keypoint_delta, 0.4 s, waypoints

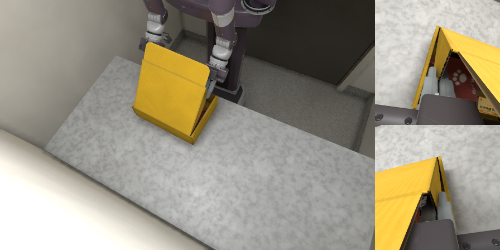R -245 848 651, -32 74 -59, -85 6 53, 7. L 5 857 517, -35 74 -57, -90 -11 42, 6. Base. Camera 1047, -8 91 41, 100 8 0

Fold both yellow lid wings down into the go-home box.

R506510507489494496497493492 L503510507502495492494494495 B500500500
